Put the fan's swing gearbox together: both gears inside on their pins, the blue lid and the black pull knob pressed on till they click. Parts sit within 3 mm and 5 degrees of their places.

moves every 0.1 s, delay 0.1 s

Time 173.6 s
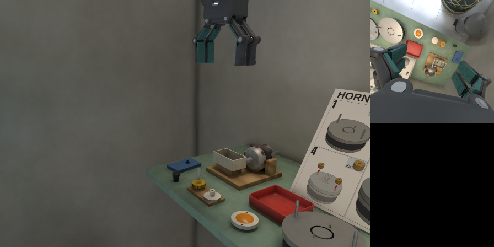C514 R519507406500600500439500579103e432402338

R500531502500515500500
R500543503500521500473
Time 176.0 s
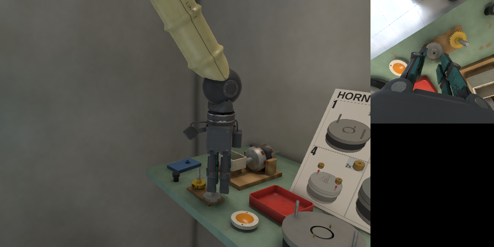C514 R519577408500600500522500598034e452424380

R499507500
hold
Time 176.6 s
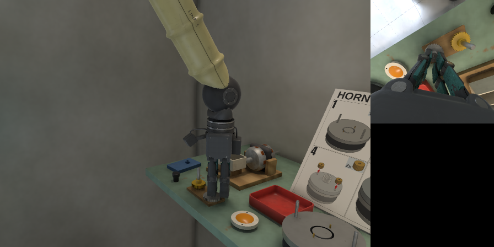C514 R519581408500600500521500598013e454426381

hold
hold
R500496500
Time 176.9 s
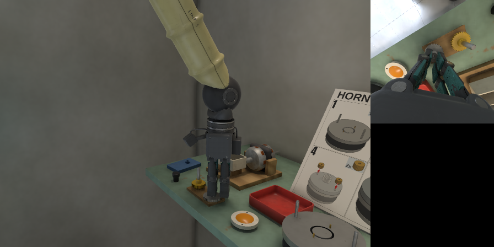C514 R519581408500600500521500598013e454426381

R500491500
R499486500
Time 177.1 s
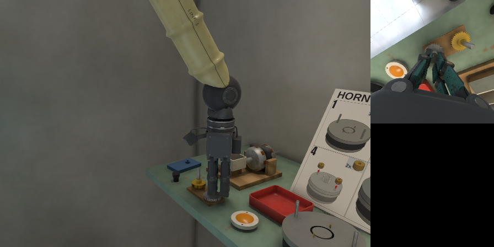C514 R519580408500600500521500598013e454425381

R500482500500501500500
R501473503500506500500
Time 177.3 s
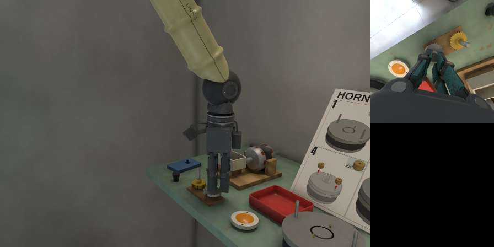C514 R519576408500600500521500598014e452424380

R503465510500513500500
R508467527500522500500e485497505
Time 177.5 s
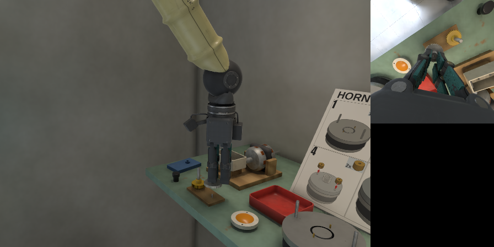C514 R520570409500600500527500596014e448422379

R514476545500529501500e502504505
R519489554500531501500e516512508
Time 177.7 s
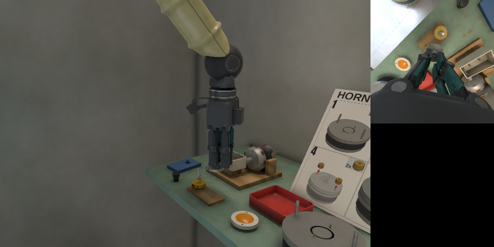C514 R521563416500600500545500589013e443421380

R519498556500531500500e522516512
R516501550501527499500e518518517
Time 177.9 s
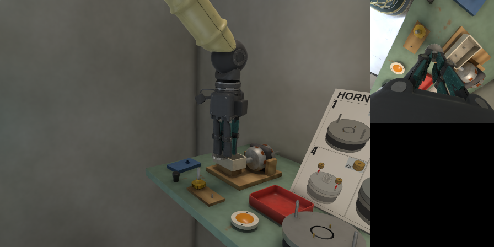C514 R526561428499600499565501576013e446423382

R514503542501522499500e515517515
R509507529501515500500e517514506
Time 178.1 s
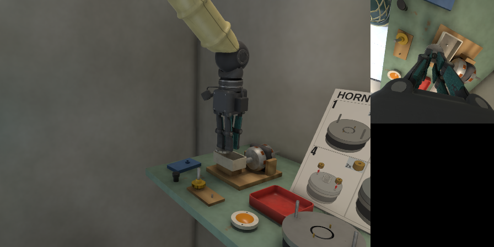C514 R529561438500600499578501562013e450427386

R506510516501508500500e517509500
R502507506501503500500e511503497
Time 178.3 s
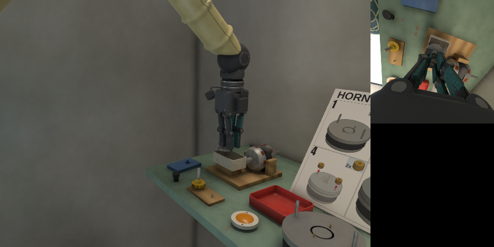C514 R531563444500600499584501554013e454431388

Re504500498
hold
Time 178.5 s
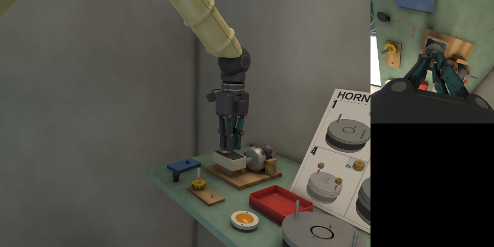C514 R531564445500600500585500553013e456432388

R500500500
hold
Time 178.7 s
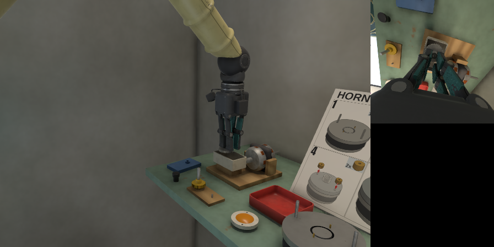C514 R531564445500600500585500553013e456432388

R500503500
R499505501500500499500
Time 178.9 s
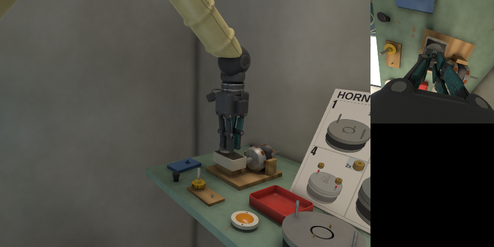C514 R531565445500600500585500553013e456432388

R499506501
R500506500
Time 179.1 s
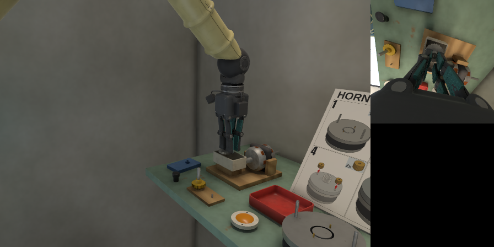C514 R531566445500600500585500553013e457432388

R500506500
R500506500
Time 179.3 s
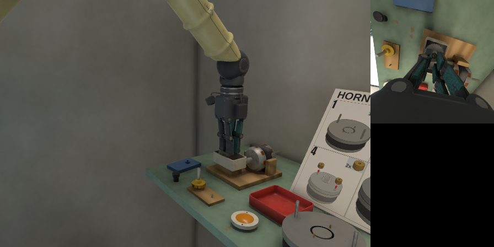C514 R531567445500600500585500553013e457433389

R499506500
R499506500
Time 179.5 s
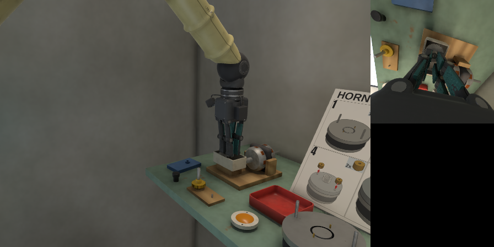C514 R531569445500600500585500553013e457433389

R500506500
R500506500
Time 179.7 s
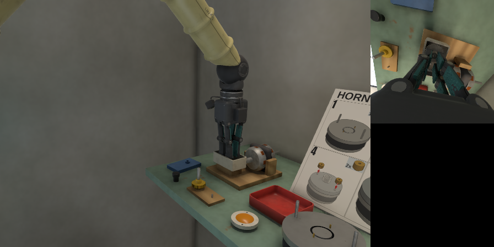C514 R531570445500600500585500553013e458434390

R500506500
R500505500
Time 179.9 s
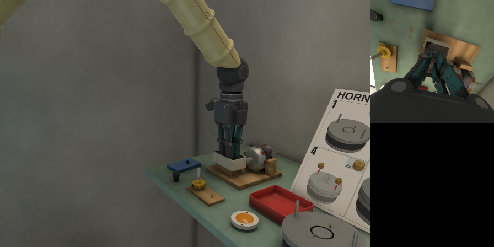C514 R531572445500600500585500553013e458435390

R500505500
R500506500
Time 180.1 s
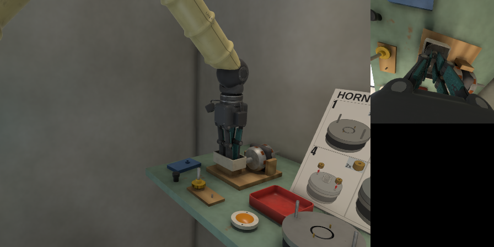C514 R531573445500600500585500553013e459435391

hold
hold
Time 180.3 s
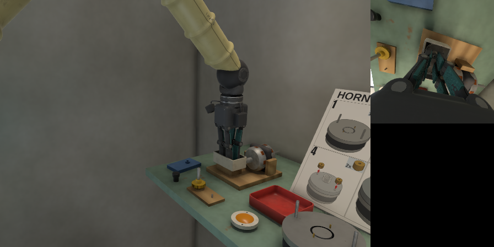C514 R531573445500600500585500553013e459436391

R500500500
hold
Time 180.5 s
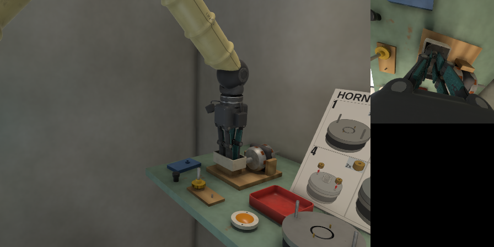C514 R531573445500600500585500553013e459436391

hold
hold
R500500500500500500514
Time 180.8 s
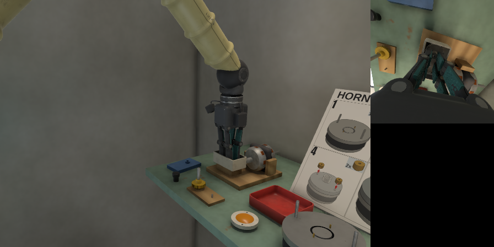C514 R531573445500600500585500553013e459436391

R500500500500500500505
hold
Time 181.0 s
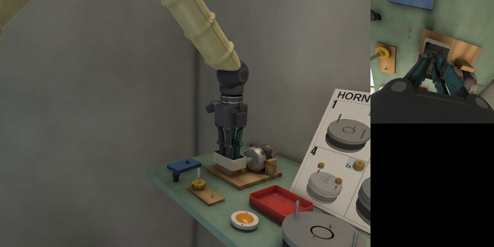C514 R531573445500600500585500553018e459435391

hold
hold
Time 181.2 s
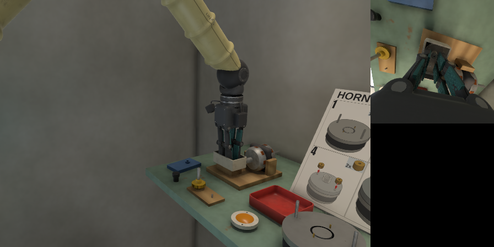C514 R531573445500600500585500553018e459436391

hold
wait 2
R500497500
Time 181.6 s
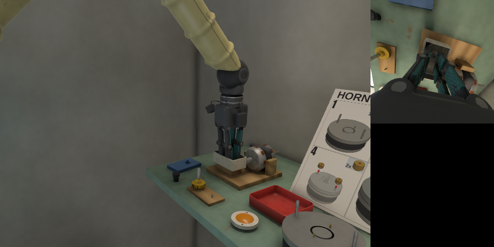C514 R531573445500600500585500553018e459436391

R500493500
R500485500
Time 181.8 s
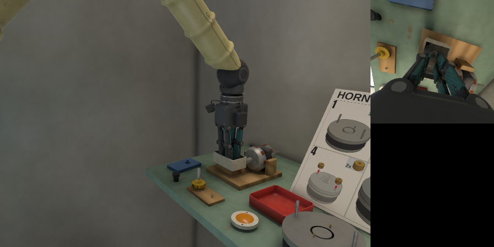C514 R531572445500600500585500553018e459435391

R498480498500500500505
R493479491
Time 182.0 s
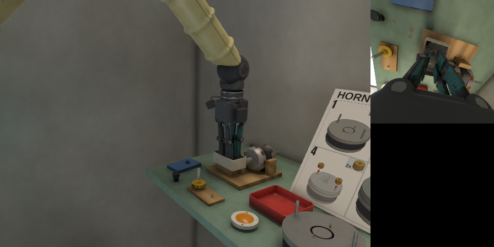C514 R531569445500600500585500553018e458434390

R486483482
R478490471
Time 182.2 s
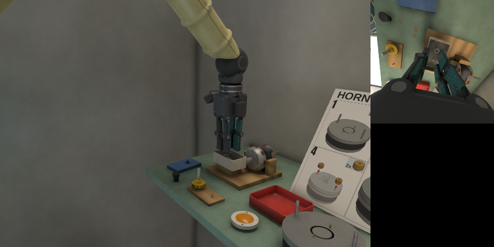C514 R529564442501600500585499553023e455431388

R472497463500500500503
R469500461
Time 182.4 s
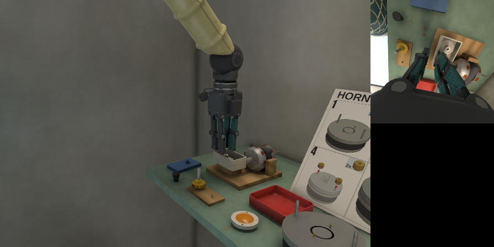C514 R524563435501600500585499553026e451426384

R471501464
R475504470
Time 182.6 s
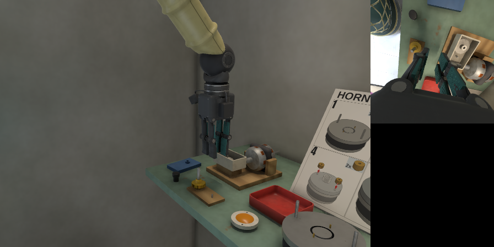C514 R517563427501600501585499553026e447422379

R481508477
R489510486
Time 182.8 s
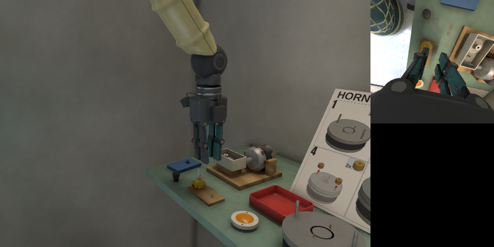C514 R512564420501600501585499553026e444418375

R495510493499500501505e505502499
R498507498e506502500
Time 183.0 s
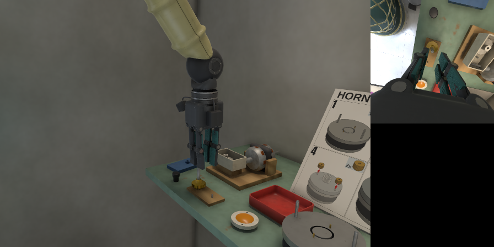C514 R510566418501600501585499553026e444418374

hold
R500499500500500500497
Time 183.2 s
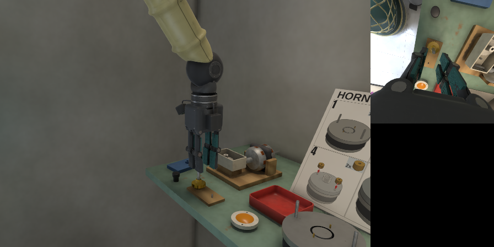C514 R510568418500600500585500553031e445418374

hold
hold
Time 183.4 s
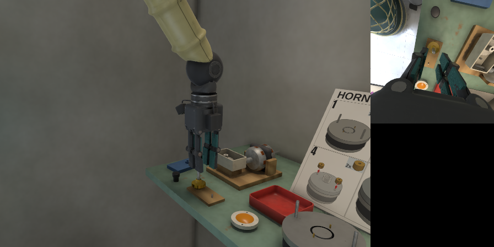C514 R510567418500600500585500553028e445418374

hold
hold
R500503500
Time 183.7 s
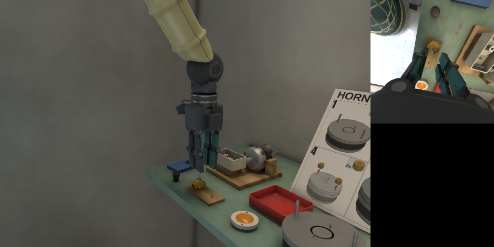C514 R510568418500600500585500553028e445418374

R500509500
R499515501
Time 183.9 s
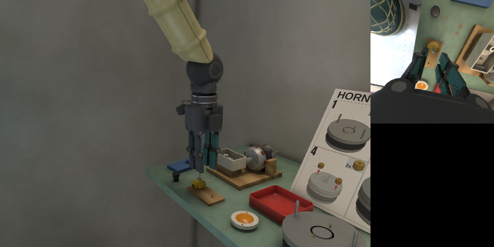C514 R510569418500600500585500553028e446418374

R499517501
R499515501
